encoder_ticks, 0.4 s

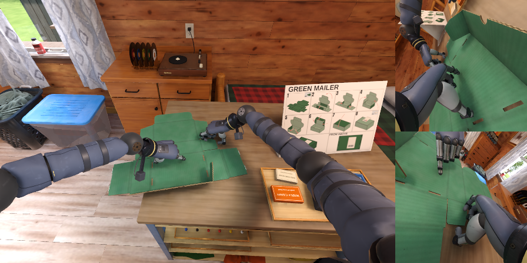R joints 49 29 -48 52 89 -60 -66, 639 -200 -1, 4 8 -100, 41 91 9, 30, tips 16 16 107, 16 78 108, 6 43 75, -10 41 66, -21 39 59. L joints 71 24 -100 78 92 -29 -54, 570 0 13, 33 -3 -94, 6 100 -1, 71, tips 12 12 121, 16 -104 124, 7 -43 74, -10 -40 66, -22 -39 59. Torso joints 759. Base. Head -12 46. Camera 123 -16 632, 68 -15 -72, -22 -98 0
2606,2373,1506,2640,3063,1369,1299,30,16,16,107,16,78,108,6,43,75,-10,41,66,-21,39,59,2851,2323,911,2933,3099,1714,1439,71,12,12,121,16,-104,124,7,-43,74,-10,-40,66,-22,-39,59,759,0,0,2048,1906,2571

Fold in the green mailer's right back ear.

2613,2352,1501,2619,3055,1373,1300,30,16,16,107,16,78,108,6,44,75,-10,41,65,-21,40,59,2841,2304,898,2897,3092,1709,1447,56,23,9,123,17,-91,127,7,-43,74,-10,-40,65,-21,-39,60,758,0,0,2048,1905,2571
